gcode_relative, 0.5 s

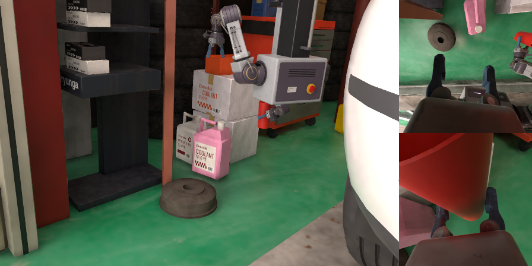R 388 -186 342, 87 0 -50, 0 -100 0, 70. L 346 218 719, 0 0 -100, 0 -100 0, 72. Base. Camera -1300 1128 923, 84 -43 -32, -44 -90 6

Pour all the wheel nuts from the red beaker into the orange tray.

T1 G91 G1 X23.4 Y-3.3 Z114.8 A0.0 B0.0 C0.0 S61.4
